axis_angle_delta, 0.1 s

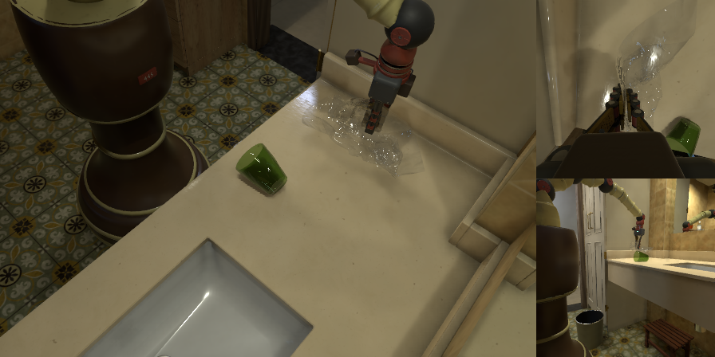R 786 179 891, -5 5 -100, 28 -96 -7, 2. Camera 1045 -508 1623, -37 46 -81, 75 66 3

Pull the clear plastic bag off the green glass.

position: 0.6 -0.1 -4.0; rotation: -0.53 -0.56 -0.64 3.9; gripper: 0.0
